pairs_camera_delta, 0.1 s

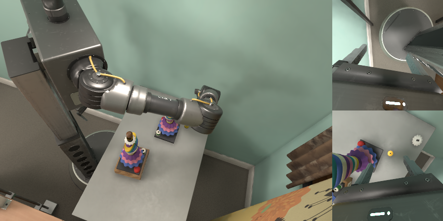R 147 18 1241, -17 30 94, 94 -22 24, 84. L -514 14 1472, 27 55 79, -54 77 -35, 110. Base. Camera 1967, 9 -53 -84

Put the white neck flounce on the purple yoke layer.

R: position x=+0 y=+0 z=+0 | L: position x=-1 y=+0 z=+0 | base forward=+0 left=+0 turn_left=+6.2
